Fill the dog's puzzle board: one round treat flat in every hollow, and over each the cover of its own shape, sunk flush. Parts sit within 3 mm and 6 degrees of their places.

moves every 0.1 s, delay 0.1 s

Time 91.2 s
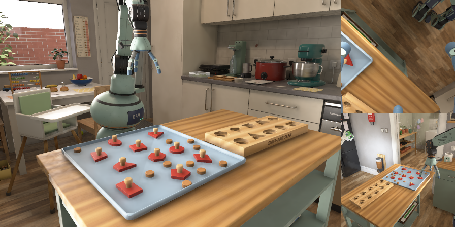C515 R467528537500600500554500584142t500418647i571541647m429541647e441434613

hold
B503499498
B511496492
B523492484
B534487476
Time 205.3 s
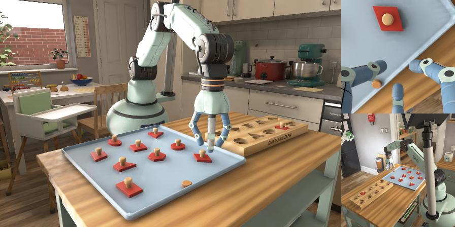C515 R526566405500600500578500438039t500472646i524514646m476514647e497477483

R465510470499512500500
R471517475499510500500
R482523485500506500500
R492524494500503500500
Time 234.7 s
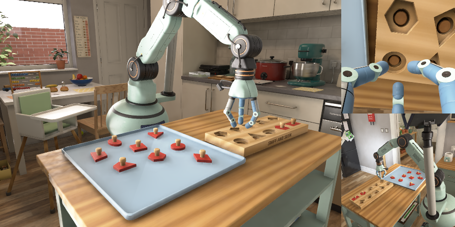C515 R559564448501600500597499524033t500476646i521512647m479512647e510460507

R456500473499511501500
R457502474499511501500
R457504473500511500500
R461507475500511500500
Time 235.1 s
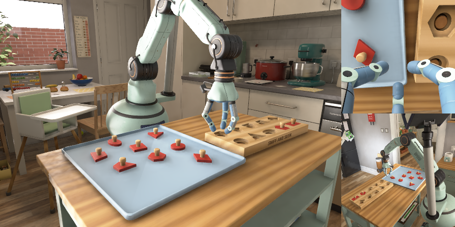C515 R539565437500600500600500507033t500476646i521512647m479512647e502459503

R468509480500509501500
R478513486500506501500
R487517492499504500500
R494516495499502500500
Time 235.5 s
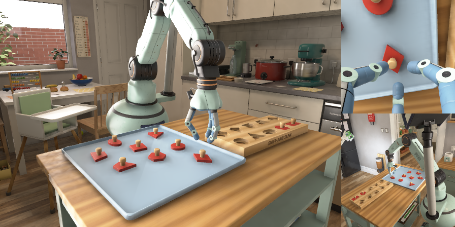C515 R527569429500600501600500495033t500476646i521512647m479512647e497461497

R499512498
R501507499
hold
hold
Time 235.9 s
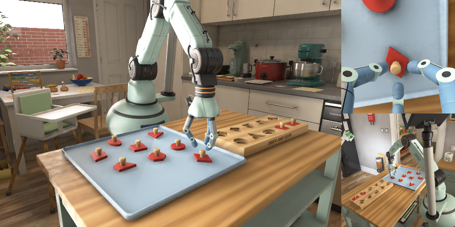C515 R526574428500600500600500494033t500476646i521512647m479512647e497463495

hold
R499504499
R498509498
R499511498
R500511499
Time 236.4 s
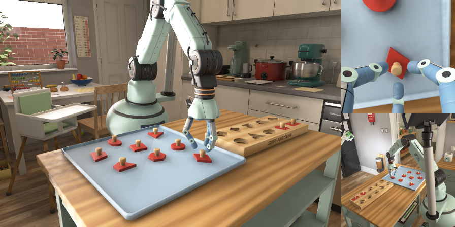C515 R526576428500600500600500494033t500476646i521512647m479512647e497464494

R500509499
R499505499
R499502499
R500501500
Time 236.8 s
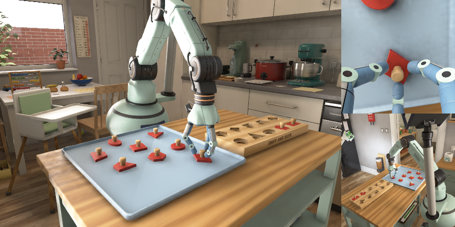C515 R526579427500600500600500494033t500476646i521512647m479512647e498466492

hold
hold
Rt500505500i496497500m504497500
hold
Ri496497500m504497500
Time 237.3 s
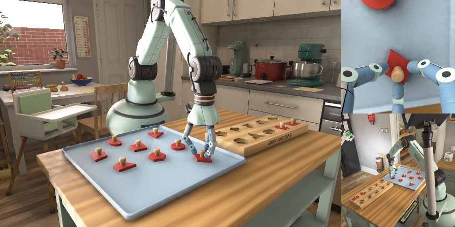C515 R526580427500600500600500494031t500477646i520512647m479512647e498466492

Rt500505500i495498500m505498500
Ri495498500m505498500
Rt500505500i495498500m505498500
Rt500505500i495497500m505497500
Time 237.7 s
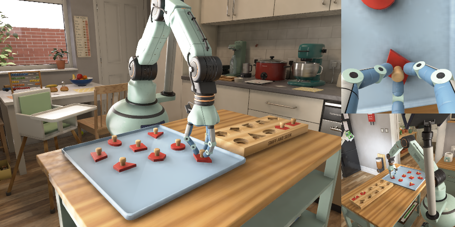C515 R526580427500600500600500494018t500483646i515509647m485509647e498466492

Rt500501500i498499499m502499499
Rt500504498i493496496m507496496
Rt500508495i488493492m512493492
Rt500511494i486492491m514492491
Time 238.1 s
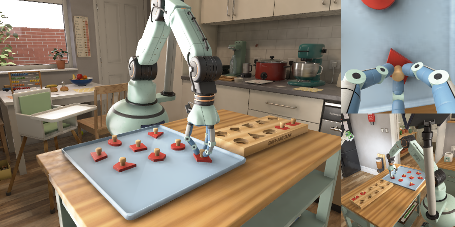C515 R526580427500600500600500494014t500485647i513508647m487508647e498466492

Ri487492492m513492492
hold
Rm513493493
Ri488493493
R500499500
R499493500
R499487500
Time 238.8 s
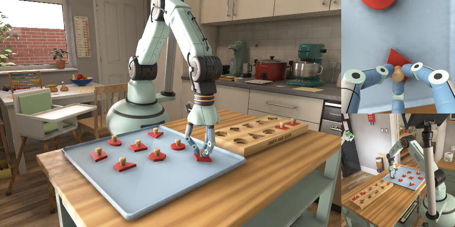C515 R526579427500600500600500494013t500485646i512507646m487508646e498466492

R500479500
R502472502500499500500
R510470510500495500500
R519473519500491500500
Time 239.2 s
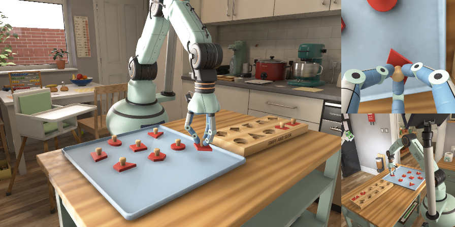C515 R527568429500600500600500498013t500485646i512507646m487508646e497461497

R528480527500487500500
R534490533501485501500
R537496535501483501500
R538497535501483500500
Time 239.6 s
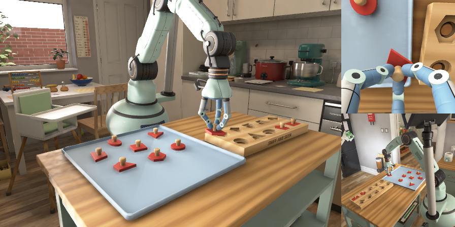C515 R539562440500600500599501516013t500485646i512507646m487508646e499456504

R539499537500483499500
R538501538500483499500
R538502539501483500500
R537501537501484500500
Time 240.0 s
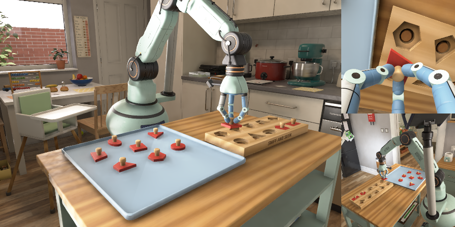C515 R556562457500600499591500541013t500485646i512507646m487508646e505454511

R538500537500483500500
R538499537500483499500
R538499536501483499500
R539500537501483500500
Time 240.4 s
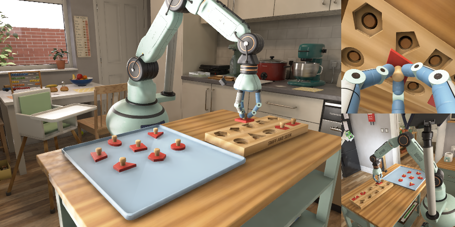C515 R573562473500600499578500563013t500485646i512507646m487508646e512455517

R538501536500483500500m512492493
R539502537500483499500
R537501537501483499500
R537500538501483500500
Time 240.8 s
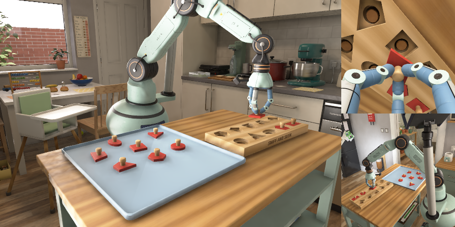C515 R592562491500600500556500583013t500485646i512507646m487507646e523459524

R538499537500483500500
R538501536500483499500
R537503533501484499500
R534504530501486500500
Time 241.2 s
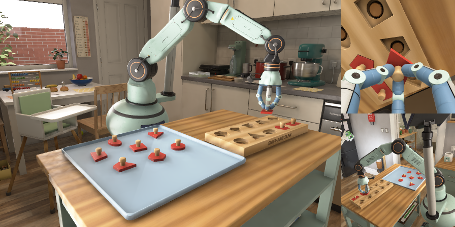C515 R606562505500600500536500593013t500485646i512507646m487507646e530463528

R526508523500489500500
R518512517500492499500
R509514510500495499500
R503513503
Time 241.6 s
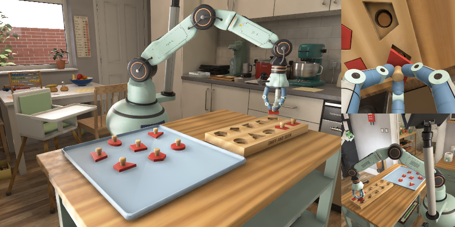C515 R616566514499600500522500598013t500485646i512507646m487507646e538471532

R501509500
R500506500
R500504500
hold
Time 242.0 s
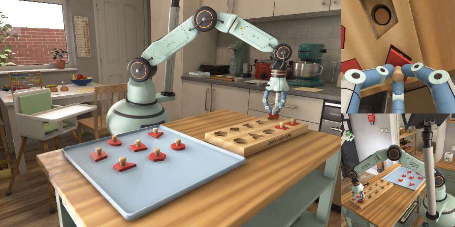C515 R617570514500600500521500598013t500485646i512507646m487507646e539472533

R500502499
hold
R500501500
hold
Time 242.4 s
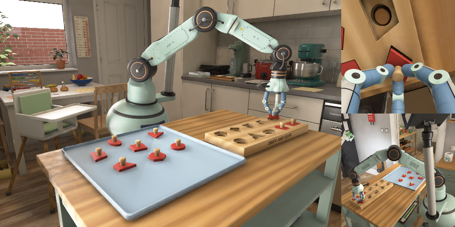C515 R617571514500600500521500598013t500485646i512507646m487507646e540473532

hold
R500501499
hold
R500501500
hold
R500501500
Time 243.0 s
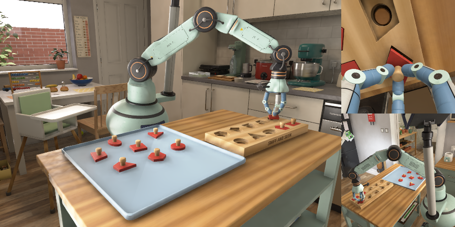C515 R617571514500600500521500598013t500485646i512507646m487507646e540473532

hold
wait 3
R499500500
hold
R499501500
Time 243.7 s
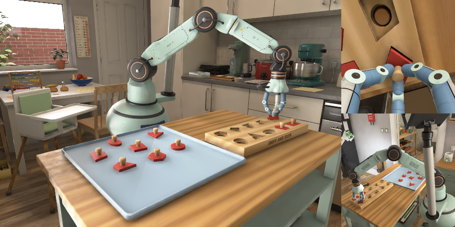C515 R617572514500600500521500598013t500485646i512507646m487507646e540473532

hold
Ri489492494m511493494
hold
hold
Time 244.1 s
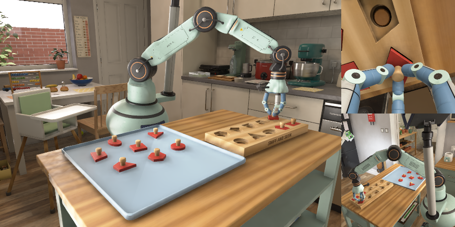C515 R617572514500600500521500598013t500485646i512507646m487507646e540473532

R500501500
hold
R500502500
R500503500
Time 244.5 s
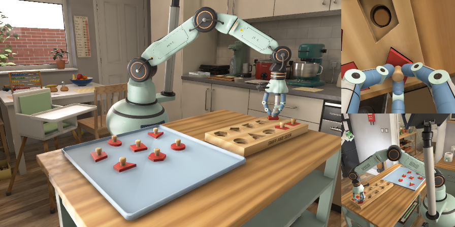C515 R617572514500600500521500598013t500485646i512507646m487507646e540473532

R500504500
R500504500
R500504500
R500503500
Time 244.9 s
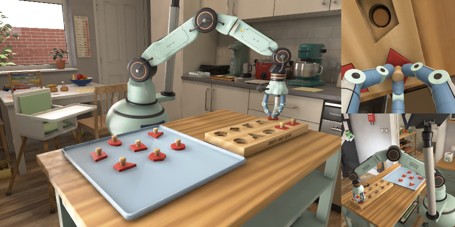C515 R617574514500600500521500598013t500485646i512507646m487507646e540474532

R500503500t500511494
hold
R499502500
hold
hold
R500500500
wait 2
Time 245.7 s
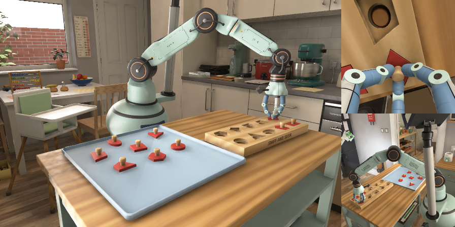C515 R616575514500600500521500598013t500485646i512507646m487507646e540474532

hold
Rt500507497i493495496m507495497
Rt500501500i499499500m501499500
Rt500498500i502501500m499501500
Rt500496500i503502500m497502500
Rt500492500i507504500m493504500
Rt500492500i507504500m492504500
Rt500495500m495503500
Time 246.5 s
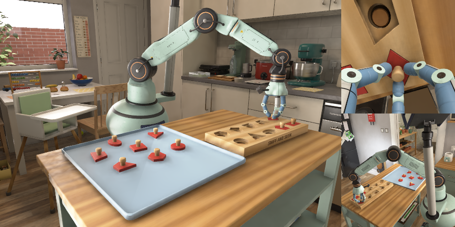C515 R616575514500600500521500598028t500477646i519511646m481511647e540474532

hold
hold
hold
R500494500
R499488500
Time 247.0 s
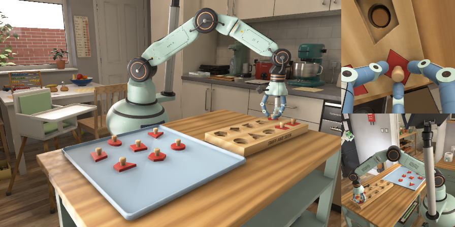C515 R616575514500600500521500598033t500476646i521512646m479512647e540474532

R496482498500502500500
R490480495500504500500
R478484489500507500500
R467489484500511500500
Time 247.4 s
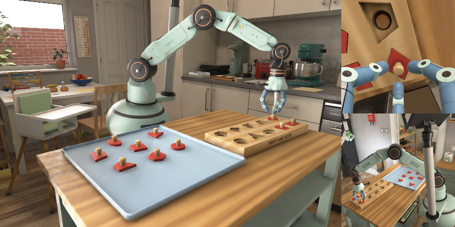C515 R614568513500600500524500597033t500476646i521512646m479512647e537470532

R458495480501515500500
R453499479500516500500
R453501480500516501500
R452501481500516501500
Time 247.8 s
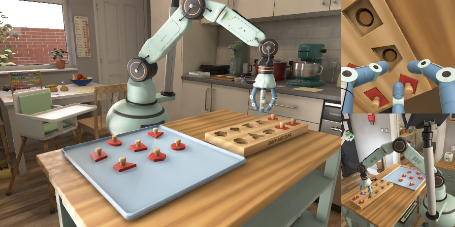C515 R595565504501600500545500589033t500476646i521512646m479512647e523457529

R453499479500516501500
R455497477500516501500
R455498477500517501500
R455499478500517501500
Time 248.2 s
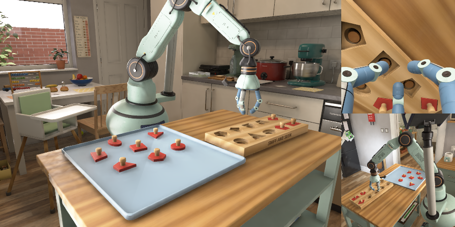C515 R577565496501600500563500577033t500476646i521512646m479512647e514451527

R455499478500516501500
R454499478500516501500
R453500477500516501500
R454500477500516500500
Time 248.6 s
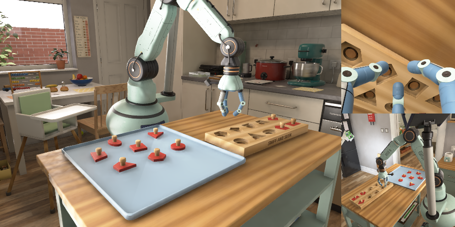C515 R557564486500600500581500559033t500476646i521512646m479512647e503446525

R456500478500516501500
R455500477499516501500
R454501477499516501500
R454501478500516501500
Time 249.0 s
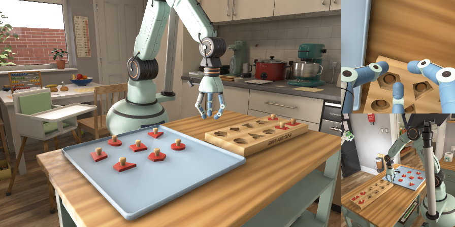C515 R537565476501600500593499537033t500476646i521512646m479512647e494443524

R454500477500516501500
R455500478500516501500
R454500478499516501500
R453500477499516501500
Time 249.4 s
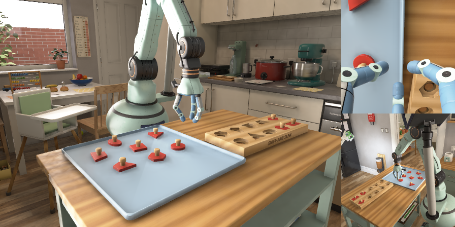C515 R517565467501600501599499514033t500476646i521512646m479512647e487442522

R454500477500516501500
R455501477500516501500
R455500476500516501500
R453499476500517501500
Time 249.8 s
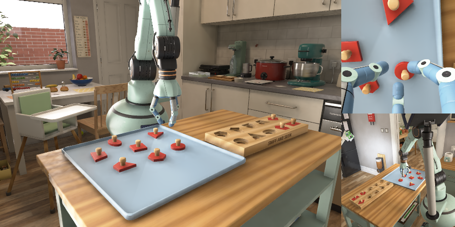C515 R494565456501600500599500486033t500476646i521512646m479512647e480443517

R454499476499517501500
R455498476499516501500
R457499477500516501500
R456500478500516501500
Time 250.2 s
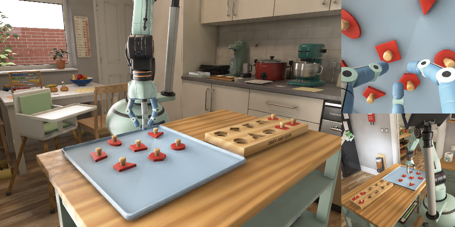C515 R476564447500600500594500465033t500476646i521512646m479512647e476445512

R456501478499516501500
R455501479499516500500
R456504480500514500500
R462508482500512501500
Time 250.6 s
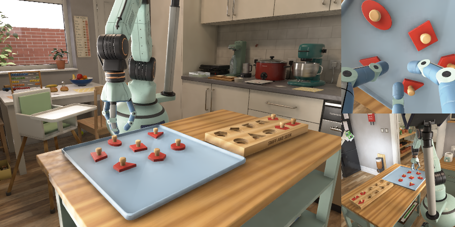C515 R456564437501600500582499443033t500476646i521512646m479512647e468449505

R473514487500509501500
R484518492499505501500
R493517496499502501500
R498513499
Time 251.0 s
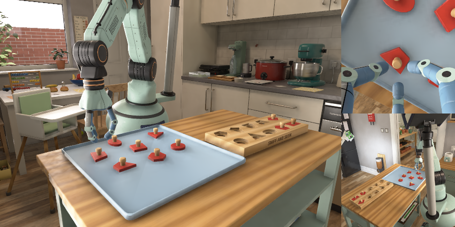C515 R443571431500600500573500432033t500476646i521512646m479512647e462455496

R501507500
hold
hold
hold
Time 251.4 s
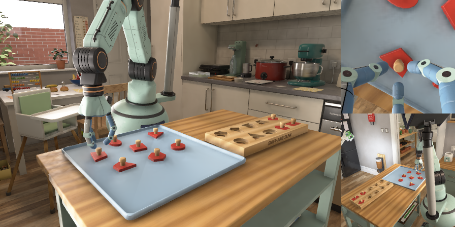C515 R443574431500600500573500432033t500476646i521512646m479512647e462456496

R500504500
R501509500
R501512500
R501511500
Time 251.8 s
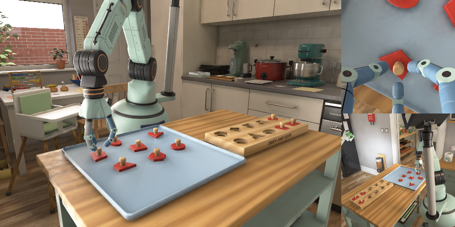C515 R444576431500600500573500432033t500476646i521512646m479512647e462456495

R500508500
R500506501
hold
hold
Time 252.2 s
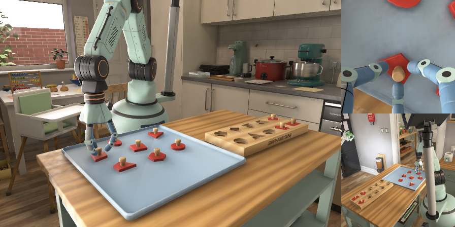C515 R444579431500600500573500432033t500476646i521512646m479512647e462458493

hold
Rt500504500i496498500m504497500
hold
Rt500504500i496498500m504497500
Rt500504500i496498500m504498500
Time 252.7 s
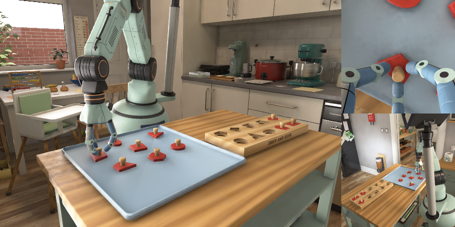C515 R444579431500600500573500432026t500479646i518511647m482510647e462458493

Rt500504500i496498500m504498500
Rt500504500i496498500m505498500
Rt500504500i496497500m505497500
Rt500504501i496497500m505497500
